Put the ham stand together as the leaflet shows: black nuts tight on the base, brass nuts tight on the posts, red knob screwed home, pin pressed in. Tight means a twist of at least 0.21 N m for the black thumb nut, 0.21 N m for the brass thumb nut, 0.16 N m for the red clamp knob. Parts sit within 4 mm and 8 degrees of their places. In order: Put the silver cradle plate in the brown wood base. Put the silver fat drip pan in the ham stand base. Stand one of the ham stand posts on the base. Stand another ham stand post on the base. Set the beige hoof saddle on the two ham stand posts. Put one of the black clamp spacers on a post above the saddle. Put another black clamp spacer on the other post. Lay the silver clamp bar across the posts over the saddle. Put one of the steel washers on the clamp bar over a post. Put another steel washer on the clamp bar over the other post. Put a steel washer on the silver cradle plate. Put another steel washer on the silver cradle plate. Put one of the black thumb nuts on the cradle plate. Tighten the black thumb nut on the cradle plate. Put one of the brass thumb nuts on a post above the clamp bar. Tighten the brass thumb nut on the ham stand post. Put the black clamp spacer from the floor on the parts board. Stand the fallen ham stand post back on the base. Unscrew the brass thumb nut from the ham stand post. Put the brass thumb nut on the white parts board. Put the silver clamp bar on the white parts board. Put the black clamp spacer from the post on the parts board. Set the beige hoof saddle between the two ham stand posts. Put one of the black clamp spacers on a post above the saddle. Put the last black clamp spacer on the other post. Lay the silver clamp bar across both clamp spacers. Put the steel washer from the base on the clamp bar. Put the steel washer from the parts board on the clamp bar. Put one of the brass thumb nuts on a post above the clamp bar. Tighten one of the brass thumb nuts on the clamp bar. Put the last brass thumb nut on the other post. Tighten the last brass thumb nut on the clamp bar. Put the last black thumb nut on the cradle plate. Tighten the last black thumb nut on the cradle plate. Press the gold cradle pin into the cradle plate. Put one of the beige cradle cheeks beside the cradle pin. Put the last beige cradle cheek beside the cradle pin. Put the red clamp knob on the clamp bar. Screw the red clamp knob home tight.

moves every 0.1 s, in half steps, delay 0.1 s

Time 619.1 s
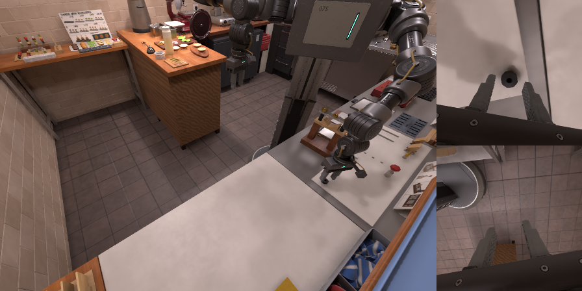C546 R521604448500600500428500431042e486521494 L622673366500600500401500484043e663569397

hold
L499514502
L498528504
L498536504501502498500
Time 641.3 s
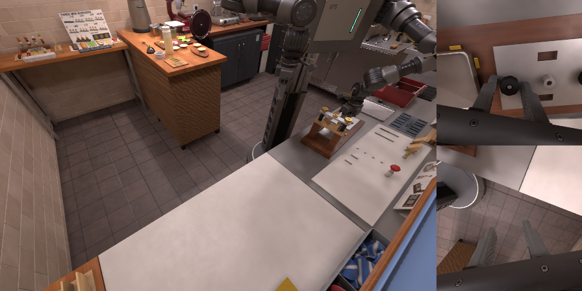C546 R567604426500600500465500406042e515521453 L684670463500600500593500537037e731567444

L499500502500494500500
L499500502500458500500
L497500503500414500500
L497500501500382500500
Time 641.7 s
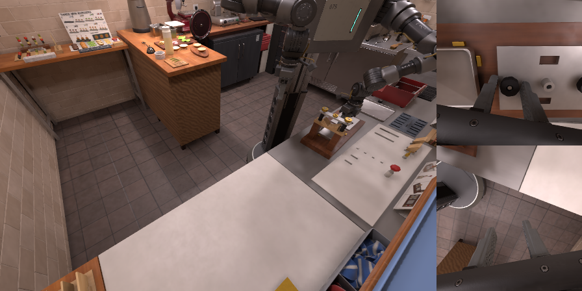C546 R567604426500600500465500406042e515521453 L683670463500600500586500552036e732567444

L499500502500376500500
L500500500500374500500
L500500500500376500500e511516509
L500500500500376500500
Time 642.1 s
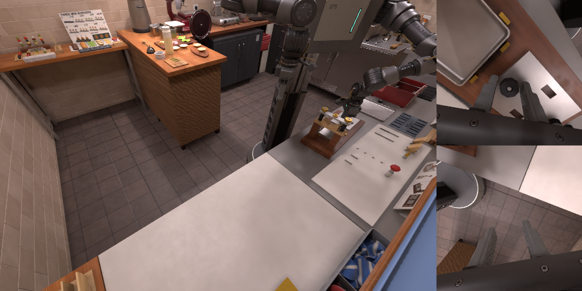C546 R567604426500600500465500406042e515521453 L683670463500600500519500598036e734572446

L500500500500376500500
L500500500500374500500
L502500501500376500500
L500500500498376499500e506514507
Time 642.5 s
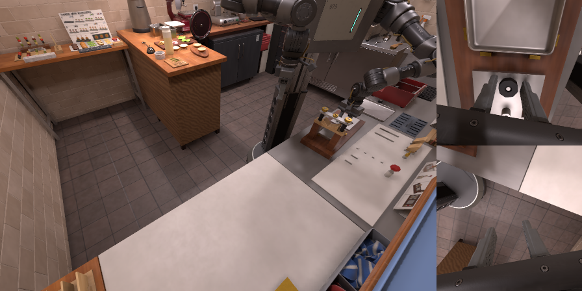C546 R567604426500600500465500406042e515521453 L683670463500600500440500580036e736575448

L499500502500376500500
L500500500500376500500
L500500500500376500500e500500500
L500500500500376500500e493494495
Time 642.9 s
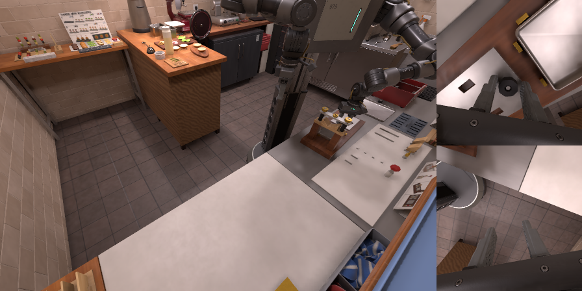C546 R567604426500600500465500406042e515521453 L683670463499600500400499509036e738578450

L500500500500376500500
L500500500500374500500e503508503
L500500500500374500500e495494496
L500500500501374498500
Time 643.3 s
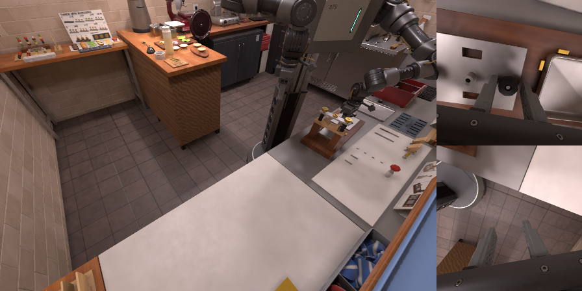C546 R567604426500600500465500406042e515521453 L683670463500600500426499432036e738578450

L499500502502374501500
L499500502500376500500e499496497
L502500501500376500500e496488494
L501498498500378500500
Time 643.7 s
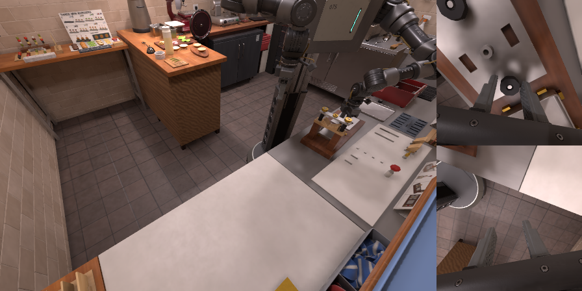C546 R567604426500600500465500406042e515521453 L683670463500600499501499400036e738578450

L500500500502376501500e506510507
L500500500500376500500e499498497
L500500500500380500463
L500500500500418500500e498498499
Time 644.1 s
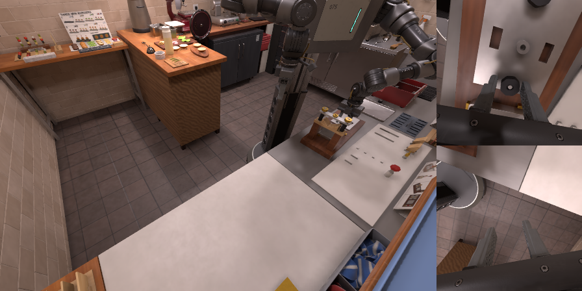C546 R567604426500600500465500406042e515521453 L683670463500600500575500434036e738578450

L499500502500462500500
L498500504
L498500504502504501500
L498500504502544501500
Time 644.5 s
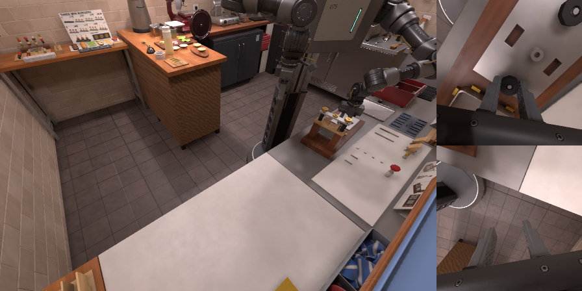C546 R567604426500600500465500406042e515521453 L683670463500600499590500457026e738578449

L498500504500588500500
L498500504500616500500e489482489
L499500502500626500500
L499500502500626500500
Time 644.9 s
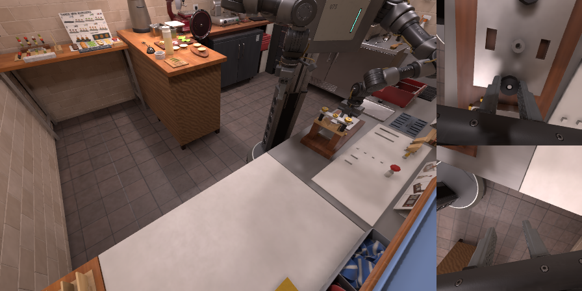C546 R567604426500600500465500406042e515521453 L683670463500600499552500415026e737576449

L499500502500626500500
L500500500500624500500e489480489
L500500500500624500500
L500500500500624500500
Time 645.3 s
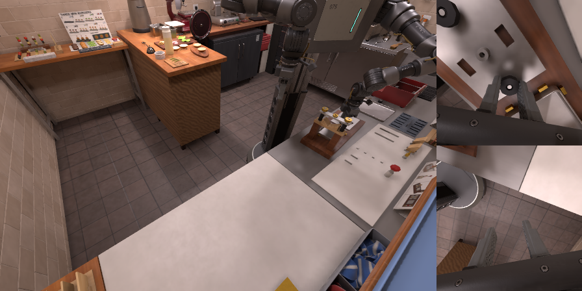C546 R567604427500600500465500406042e515521453 L683670463500600500471500404026e735573447

L501500498500624500500e485478489
L499500497500624500500
L499500497500624500500
L499500497500624500500e498500499
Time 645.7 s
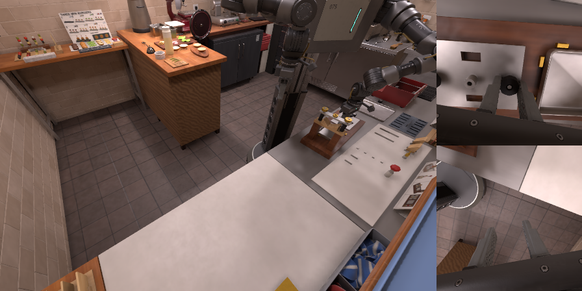C546 R567604427500600500465500406042e515521453 L683670464500600500409500458026e732569445

L497500497500624500500
L497500497500624500500
L497500497500624500500e499504502
L495500496500626500500
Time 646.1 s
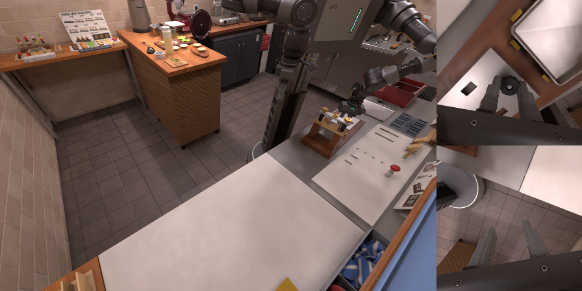C546 R568604427500600500465500406042e515521453 L684670464500600500408500539026e732568444

L495500496499624502500
L494500498499624502500e500500500
L494500498499624502500
L494500500499624502500
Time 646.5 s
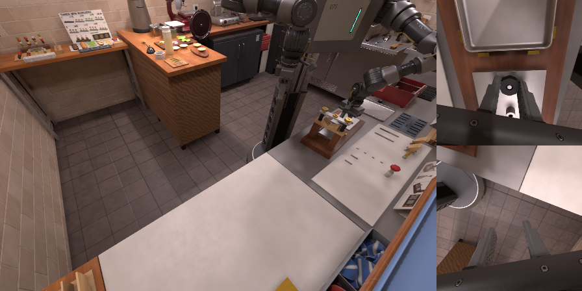C546 R568604427500600500465500406042e515521453 L684671463501600500467500594026e732568444

L494500500499626502500e501506503
L494500500499624502500
L493500501499624502500
L493500501501626503500
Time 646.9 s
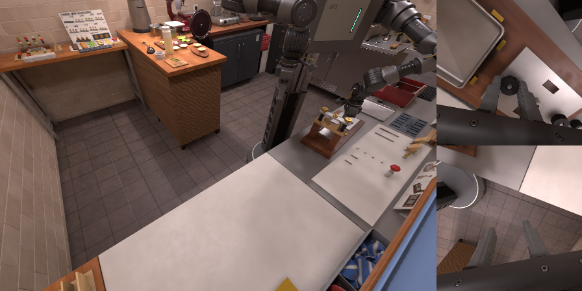C546 R568604426500600500465500406042e515521453 L684671463501600500548500588026e732568444

L493500501501620503500
L495500502501584503500
L495500502501538503500
hold
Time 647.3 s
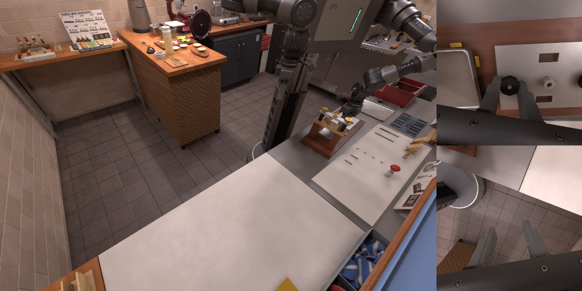C546 R567604426500600500465500406042e515521453 L684671463500600500592500538026e730565443

hold
L500500500500500500500
hold
hold
hold
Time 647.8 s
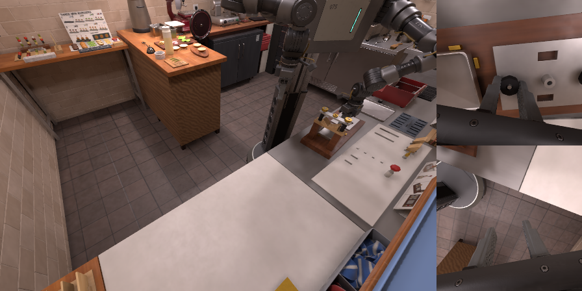C546 R567604427500600500465500406042e515521453 L684671463500600500593500536026e729565443

L499500502500498500514
L499500502500500500511
L500500500500500500500
hold
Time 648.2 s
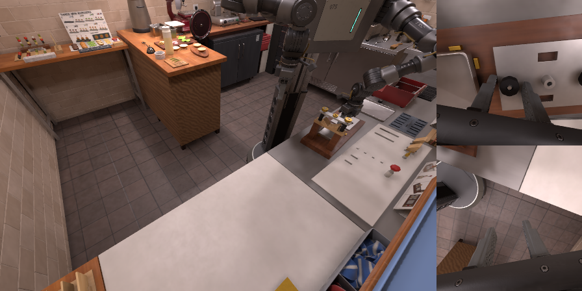C546 R567604426500600500465500406042e515521453 L684671463500600500593500537039e729565443

L500500500500498500500
L499500502500466500500
L497500503499420502500
L497500503499386502500
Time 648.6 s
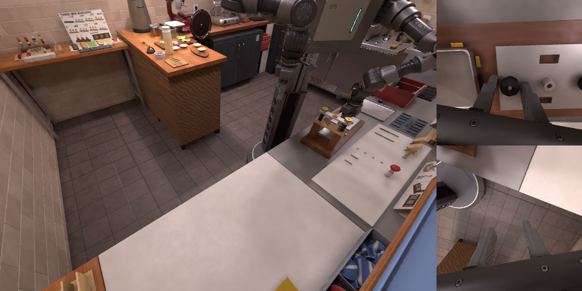C546 R567604426500600500465500406042e515521453 L683671463500600500587500549037e730565443

L499500502500376500500
L500500500500376500500
L500500500500376500500e511518509
L500500500500376500500
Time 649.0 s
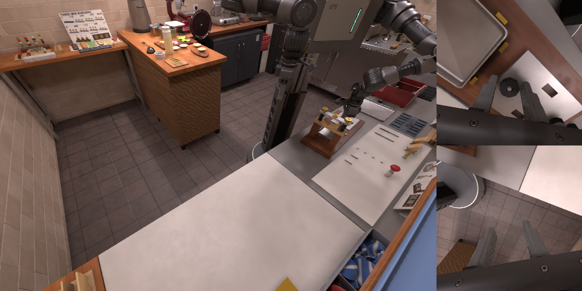C546 R567604426500600500465500406042e515521453 L683671463500600500524500597037e733570445

L498500499500376500500
L500502500500374500500
L500500500500376500500e510516508
L502500501500374500500
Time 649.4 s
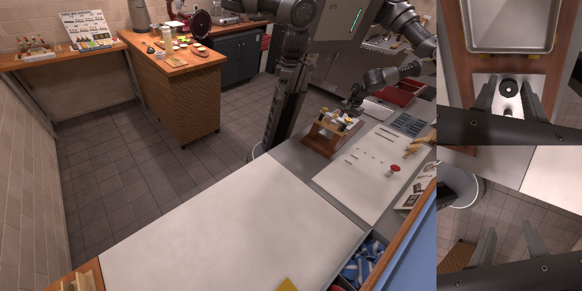C546 R567604426500600500465500406042e515521453 L683671463500600500444500583037e735574447

L501500503500376500500
L499500502500374500500
L500500500500376500500e505514509
L500500500500376500500
